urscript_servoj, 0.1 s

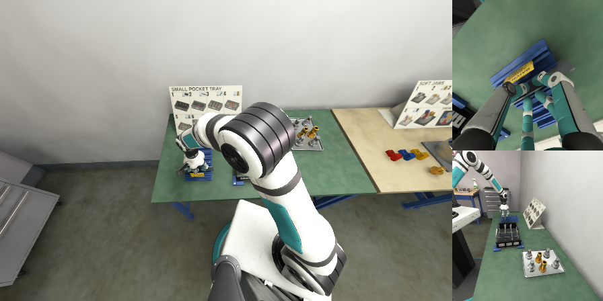R joints -65 36 104 0 40 42, 283 484 59, 0 0 -100, 92 40 0, 19, tips 0 -8 147, 25 -8 147, 13 18 147, -13 18 147, -25 -8 147. Torso joints 717. Base. Camera 6 215 799, 50 19 -85, 35 -94 0
servoj([-1.1394, 0.6312, 1.8113, -0.0058, 0.6964, 0.7375])
rq_move(224)
set_thumb([0.000, -0.008, 0.147])
set_index([0.025, -0.008, 0.147])
set_middle([0.013, 0.018, 0.147])
set_ring([-0.013, 0.018, 0.147])
set_little([-0.025, -0.008, 0.147])
set_torso([0.717])
set_base([0.000, 0.000, 0.0000])

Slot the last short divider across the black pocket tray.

rq_move(232)
set_thumb([0.000, -0.005, 0.147])
set_index([0.021, -0.007, 0.147])
set_middle([0.011, 0.015, 0.147])
set_ring([-0.011, 0.014, 0.147])
set_little([-0.021, -0.007, 0.147])
